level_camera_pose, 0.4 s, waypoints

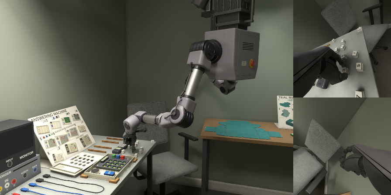R 402 174 1975, 0 100 0, -66 0 75, 0, tips 33 78 94, 26 110 121, 5 40 64, -11 37 59, -27 36 54. L -92 517 1329, 0 100 0, 18 0 -98, 5, tips 15 -32 124, 22 -62 125, 5 -44 72, -11 -40 64, -27 -38 58. Base. Camera 543, 0 14 99, 100 1 0
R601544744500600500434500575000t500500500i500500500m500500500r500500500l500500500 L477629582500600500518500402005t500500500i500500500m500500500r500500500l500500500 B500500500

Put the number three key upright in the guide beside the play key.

Rt500501501 L474618579500600500518500402000t501492499i499506498m500500497r500500497l500500498
